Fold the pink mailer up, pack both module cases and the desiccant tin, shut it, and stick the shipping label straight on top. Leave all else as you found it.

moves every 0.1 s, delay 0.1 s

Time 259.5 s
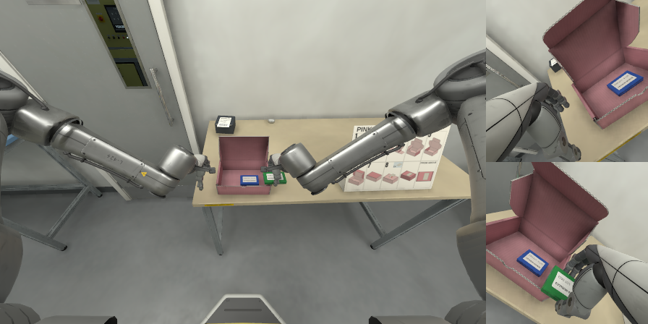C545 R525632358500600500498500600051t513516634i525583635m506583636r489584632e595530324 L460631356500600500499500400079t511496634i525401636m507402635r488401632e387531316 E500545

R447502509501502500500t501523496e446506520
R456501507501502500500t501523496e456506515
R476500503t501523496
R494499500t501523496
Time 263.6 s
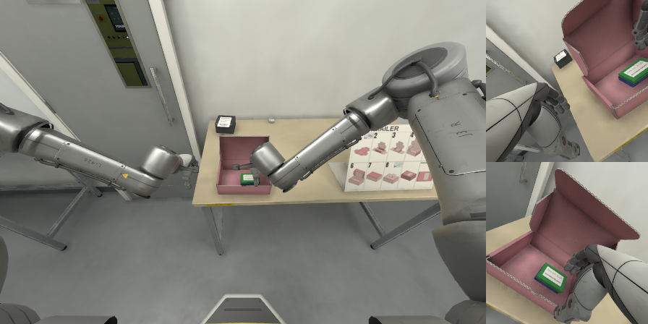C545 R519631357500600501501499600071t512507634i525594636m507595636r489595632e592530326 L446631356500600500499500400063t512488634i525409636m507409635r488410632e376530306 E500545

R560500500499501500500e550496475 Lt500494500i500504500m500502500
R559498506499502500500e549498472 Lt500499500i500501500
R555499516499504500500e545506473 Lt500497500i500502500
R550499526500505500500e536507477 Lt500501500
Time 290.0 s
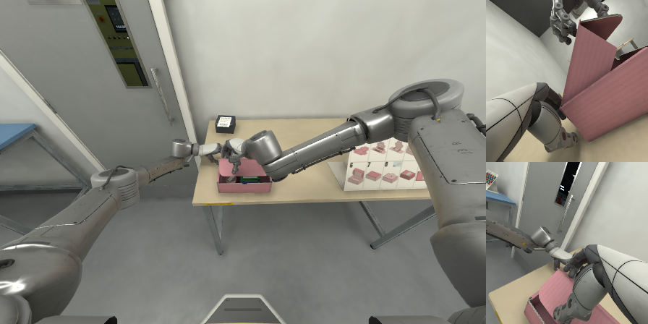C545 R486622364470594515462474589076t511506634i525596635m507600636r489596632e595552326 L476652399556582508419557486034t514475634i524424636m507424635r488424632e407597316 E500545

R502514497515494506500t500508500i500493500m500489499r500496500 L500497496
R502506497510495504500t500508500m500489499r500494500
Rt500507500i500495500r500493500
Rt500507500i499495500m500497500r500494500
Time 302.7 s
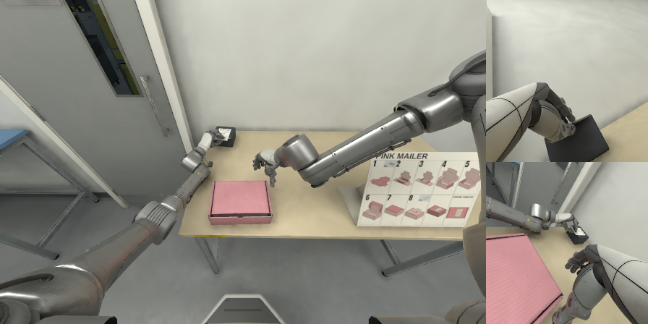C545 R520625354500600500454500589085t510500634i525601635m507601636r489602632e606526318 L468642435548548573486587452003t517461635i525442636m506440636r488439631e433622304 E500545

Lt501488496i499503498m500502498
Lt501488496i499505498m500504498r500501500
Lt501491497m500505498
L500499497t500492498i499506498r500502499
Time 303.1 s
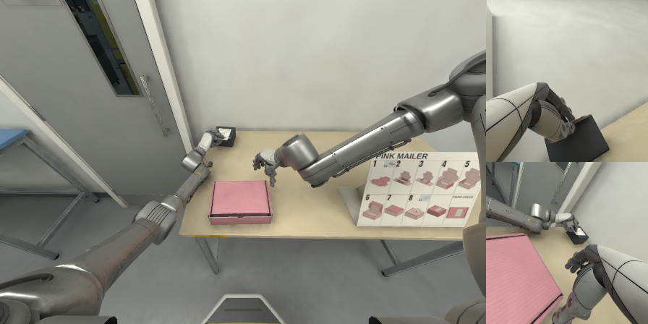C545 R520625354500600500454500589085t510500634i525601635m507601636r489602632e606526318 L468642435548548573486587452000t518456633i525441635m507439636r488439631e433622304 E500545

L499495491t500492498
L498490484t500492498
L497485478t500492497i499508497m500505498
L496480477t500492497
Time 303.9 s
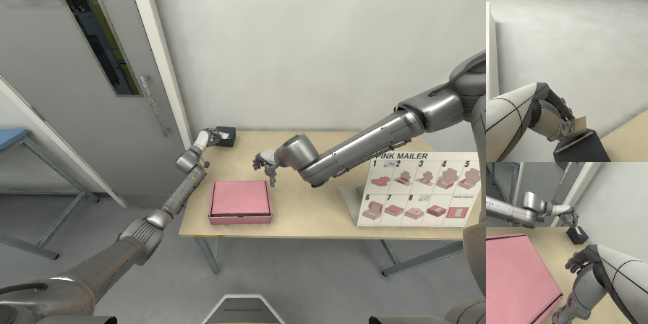C545 R520625354500600500454500589085t510500634i525601635m507601636r489602632e606526318 L466628423547549573486586451000t518455634i525443635m507441635r488440630e418631290 E500545

L498474485t500492497
L499490493t500492497
Lt500492497
Lt500492497
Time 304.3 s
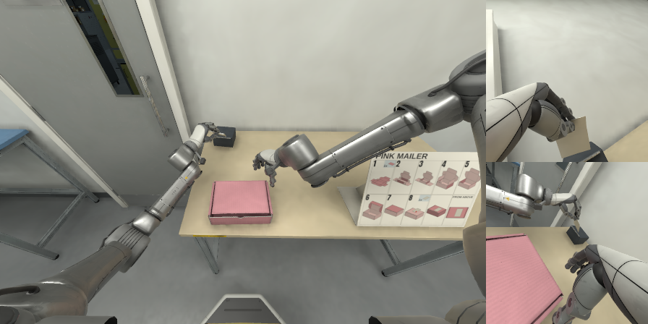C545 R520625354500600500454500589085t510500634i525601635m507601636r489602632e606526318 L466620418548548573486587452000t518455634i525444635m507442635r488440630e413630289 E500545

Lt500492497
Lt500492497
Lt500492497
Lt500492497
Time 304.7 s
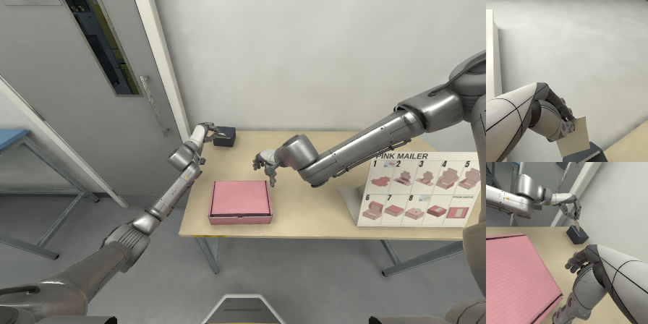C545 R520625354500600500454500589085t510500634i525601635m507601636r489602632e606526318 L466620418548548573486587452000t518455633i525444635m507442635r488440630e413630288 E500545

L499499499t500492497
Lt500492497
Lt499492497
Lt499492497
L500492499t499492497
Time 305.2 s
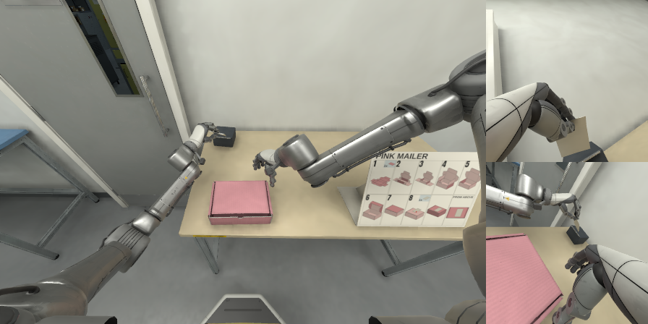C545 R520625354500600500454500589085t510500634i525601635m507601636r489602632e606526318 L466620418548548573486587452000t518456633i525444635m507442635r488440630e413630288 E500545

L500480498t499491497
L500471498t499491497
L500468498t499492497
L500475499t499492497
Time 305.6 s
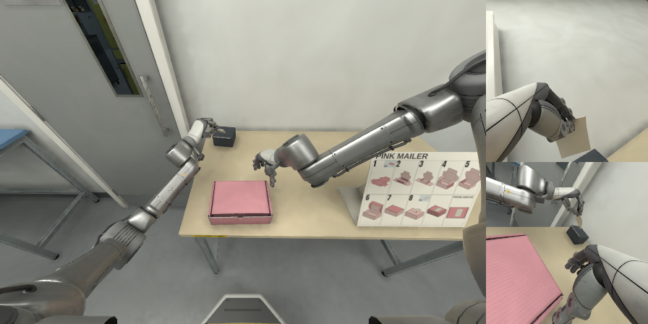C545 R520625354500600500454500589085t510500634i525601635m507601636r489602632e606526318 L465610418548548573486587452000t518456633i525444635m507442635r488440630e408627291 E500545

L501486499t499492497
Lt499492497
Lt499492497
Lt499492497
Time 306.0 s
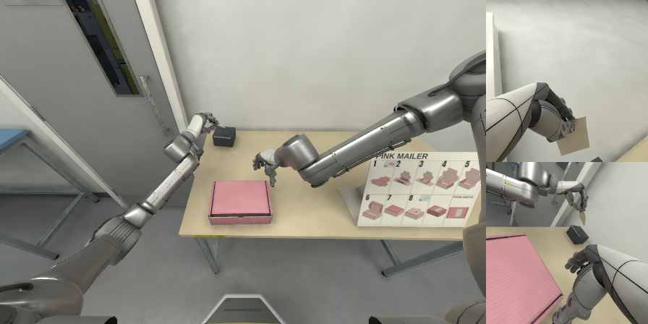C545 R520625354500600500454500589085t510500634i525601635m507601636r489602632e606526318 L466607418548548573486587452000t518456633i525444635m507442635r488440630e407625292 E500545

Lt499492497 B496500500
Lt499492497 B485500501
Lt499492497 B469500502
L499495494t499492497 B455500502
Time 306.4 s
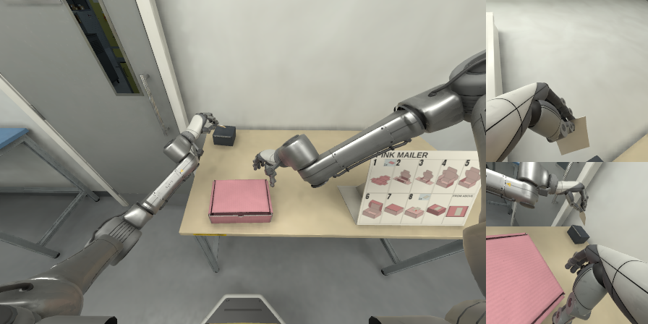C546 R520626352500600499454501589085t510500634i525601635m507601636r489602632e606526315 L466608417548549573486586452000t518456633i525444635m507442635r488440630e406625288 E500545

Lt499492497 B445500502
Lt499492497 B442500502
Lt499492497 B445500503
Lt499492497i499504498 B455500502
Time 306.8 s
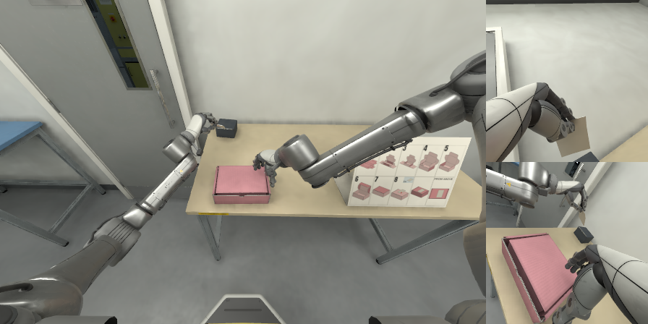C545 R520625354500600501454499589085t510500634i525601635m507601636r489602632e606526319 L466606419548548573486587453000t518456633i525444635m507442635r488440630e406626293 E500545

Lt499492497 B468500502
Lt499492497 B484500501
Lt499492498
Lt499492498
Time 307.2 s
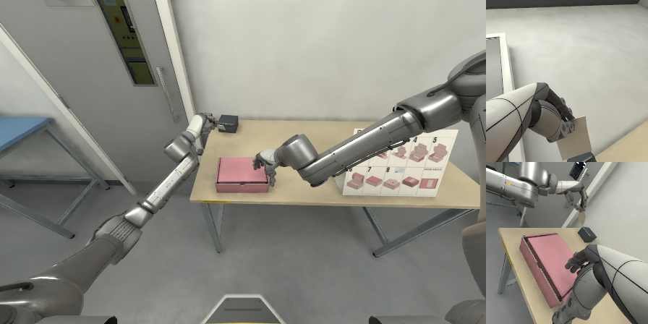C545 R520625355500600500454500589085t510500634i525601635m507601636r489602632e605526319 L466607420548548573486587452000t518456633i525444635m507442635r488440630e407625294 E500545

Lt499492498
Lt499492497i499505498
Lt499492497
Lt498492497
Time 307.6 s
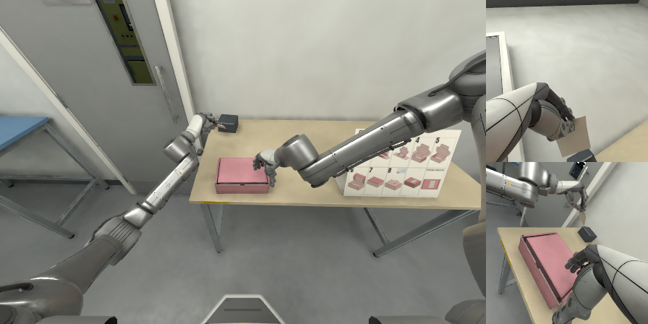C545 R520625354500600500454500589085t510500634i525601635m507601636r489602632e606526318 L466607418548548573486587452000t518455634i525443635m507442635r488440630e406625292 E500545

Lt498492497
Lt498492497
Lt498492497
Lt498492497
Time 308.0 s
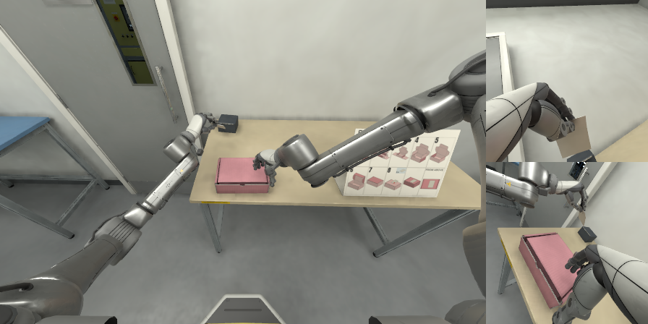C545 R520625354500600500454500589085t510500634i525601635m507601636r489602632e606526318 L466607418548548573486587452000t518455634i525443635m507442635r488440630e407625291 E500545

R502495502500497500500i500497500m499497500r500498500 L506499490501499500500t498492497
R505488510499490500500t500502500i500496500m499496500r500496500 L517501473502498499500t498492498
R509482517498484499500t501505500i500495500m500496500 L528503459503497498500t498492498
R510479519498482499500t501508500i500495500m500495500r500496500 L531503453503497498500t498492497
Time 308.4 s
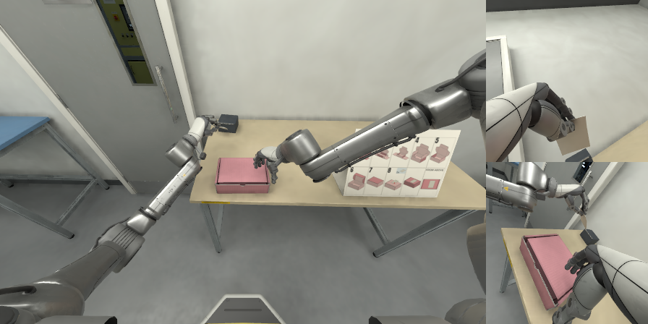C545 R522621359501600498440502580076t511504634i525596635m506597636r489598632e607521315 L473608407547546576489588454000t518455634i525443635m507442635r488440630e412633284 E500545

R510480520498481500500t501509500i500495500m500495500r500496500 L532504453503496498500t498492497
R509483521498482500500t501507500i500495500m500495500r500496500 L531504454504496498500t498492497
R509488521498482499500t501507500i500495500m500495500r500494500 L531504454504497498500t498492497
R509494520498482499500t500502500i500495500m500495500r500496500 L531504454503497498500t498492497
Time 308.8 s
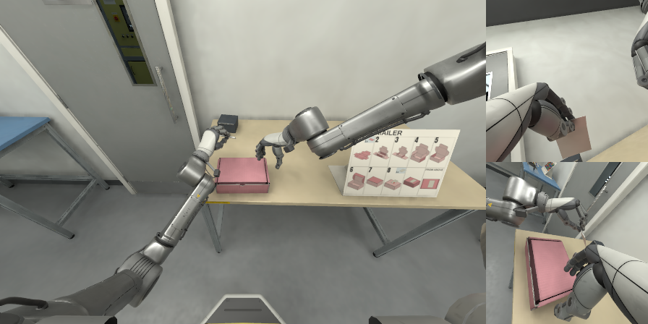C545 R526615367502600496424504565062t512512634i524590635m506591636r489593632e600508314 L484609391544541580493590457000t518455634i525443635m507442635r488440630e428645267 E500545

R509499521499482500500t501503500i500495500m500495500r500494500 L531505453503497498500t498492497
R507504522499482500500t500503500i500495500m500494500r500495500e475503513 L531507453504496498500t498492497
R507507516499485499500i500495500m500494500r500495500e490516513 L526507463504497498500t498492497e546506457
R507507506t501504500i500496500r500495500e498515509 L515505480t498492497e520501480
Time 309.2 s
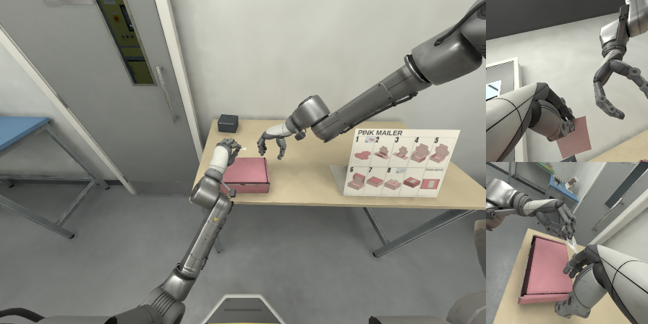C545 R529616375504600495410505543052t513516634i524584635m506584636r489586632e591506318 L495611374540536584498592461000t518455634i525443635m507442635r488440630e449650247 E500545

R503503501499498500500e501507504 Lt498492497e498500499
Rt500503499i500498499m500498499e499503502 L499500499t498492497
Rt501510498i500494499m500497499 Lt498492497e489500507
Rt500500499i500501500m501500500 Lt498492497
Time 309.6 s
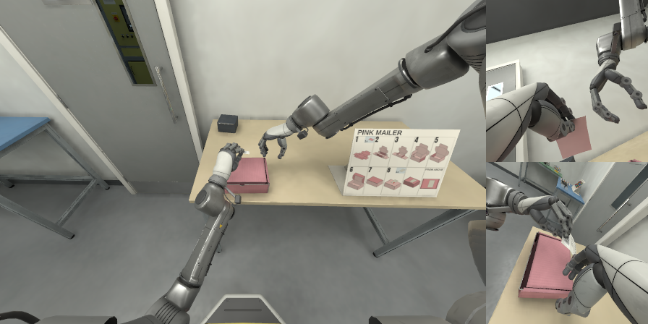C545 R530617375504600494409506542042t514522634i524580635m506580635r489583632e591508318 L496612373541536584498592462000t518455634i525443635m507442635r488440630e447650247 E500545

Rt500498501i500502501m500501501 Lt498492498e486500508
Rm500502500 Lt498492498
Lt498492497e473499514
Lt498492497e458496521
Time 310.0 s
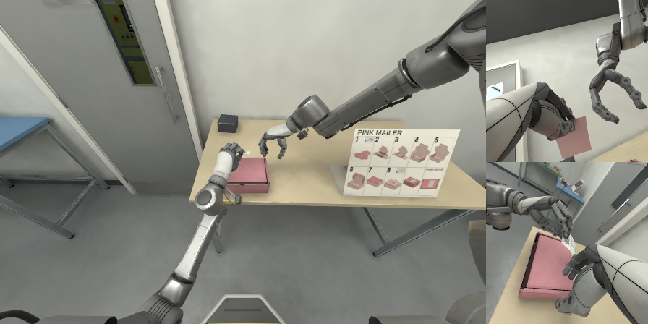C545 R530617376504600494409506542046t513520634i525582636m507582635r489583632e591508318 L496612373541536584498592461000t518455634i525443635m507442635r488440630e440650249 E500545

L499498499t498492497e447491528
R500503503500496499500t501504500i500496500m500497501r500496499 L501509496t498492497e450488525
R505511511499489499500t501506499i500497499m500499500e494520512 L504528491502498499500t498492497e458489516
R508517517498484500500t501514497i500493498m500497499r500494500e495534517 L505532490t498492497e473493508
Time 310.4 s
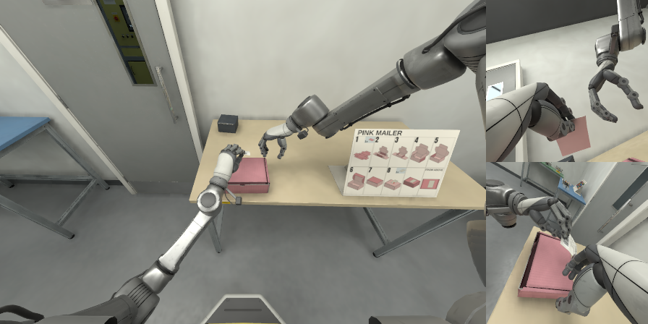C545 R531619378505600494407507536040t514523634i524579635m507580636r489580631e590510320 L497617371540535585499593462000t518455634i525443635m507442635r488440630e421647258 E500545

R510520520498482500500t500502500i500498500m500497500r500498500e495541518 L504519494502499499500t498492497
R508516516499486499500t500501501i500498501m500496500r500496500e496535514 Lt497492497
R504508507499493499500i500498501m500496500e497519507 Lt497492497
R501500500500498500500t500507499i500497500m500498500 Lt497492497i499505499
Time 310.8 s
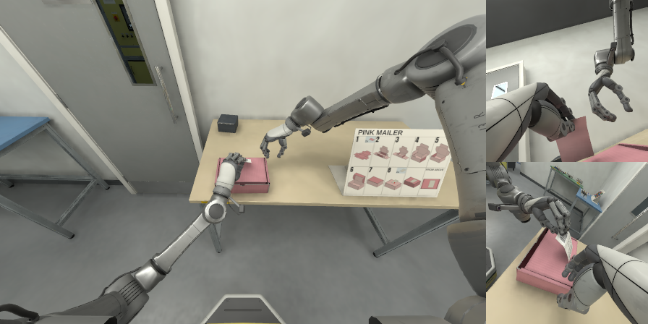C545 R534626384507599493402508517032t515527634i524575635m506576635r489575631e589522324 L498622370539533586500593464000t518455634i525443635m507442635r488440630e417645258 E500545

Rt502519495i499490498m500495499 Lt497492497
Rt500499500i501500500m500501500 L500499498t497492497
Ri501502501m500500501 Lt497491497
Rt498489502 Lt497491497
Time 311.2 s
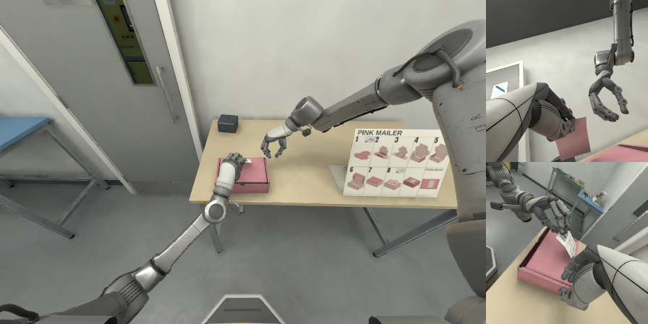C545 R534626384507600493402508517025t516532633i525572635m507575635r489574631e589522325 L498622370539533586500593464000t518456634i525444635m507442635r488440630e417646259 E500545

R499500501m500499500 L500500500t497491497
R499500501 Lt497491497i499505498
Lt497491497
Lt497491497
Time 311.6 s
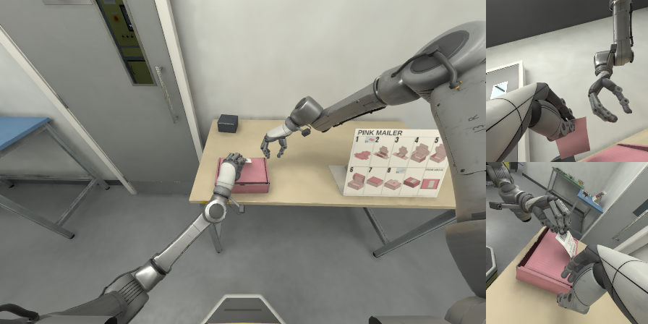C545 R534626384507600493402508517029t515528634i525573636m506574635r489574631e589523325 L498622370539533586500593464000t518456634i525444635m507442635r488440630e417645259 E500545

Lt497491497
L500500499t497491497
L500506497t497491497
L499514495499500500500t497491497
L498519493498500500500t497491497
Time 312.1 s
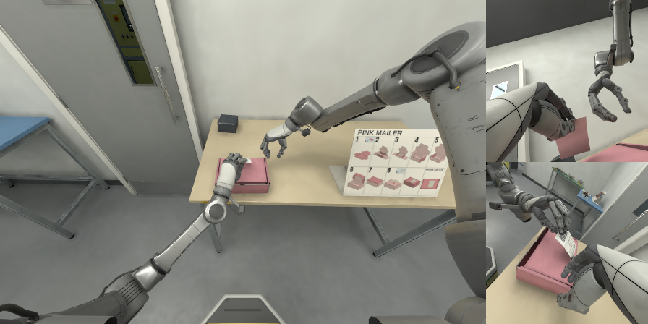C545 R534626384506600493402508517029t515528634i525573636m506574635r489574631e589523325 L498625369539533586500593464000t518455634i525444635m507442635r488440630e416645258 E500545

L498520492496500500500t497491497
L500519491493501500500t497491497
L500518492491501500500t497491497
L500513494493500500500t497491497
